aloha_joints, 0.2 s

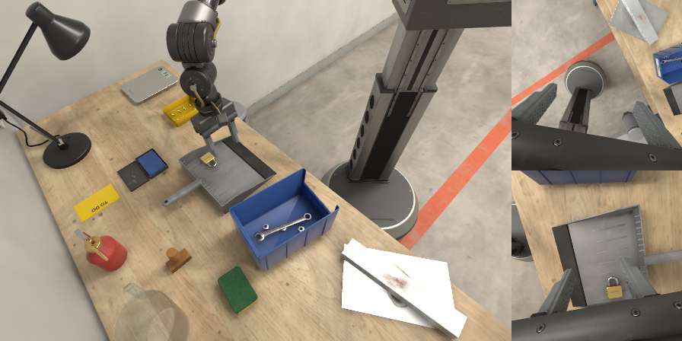R joints 81 89 -100 85 -64 10 -139, 361 -656 157, 13 14 -98, 73 -69 0, 65. L joints 149 -11 -126 88 -38 58 -161, 454 -51 508, 0 0 -100, 0 -100 0, 110. Torso joints 938. Camera 868 -487 735, -58 -10 -81, -7 99 -8
[2.594, -0.196, -2.195, 1.539, -0.666, 1.018, -2.811, 1.00, 1.419, 1.550, -1.744, 1.491, -1.124, 0.170, -2.428, 0.59, 0.938]

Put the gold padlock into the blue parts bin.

[2.594, -0.198, -2.197, 1.537, -0.666, 1.020, -2.812, 1.00, 1.321, 1.566, -1.805, 1.333, -1.000, 0.263, -2.560, 0.59, 0.938]
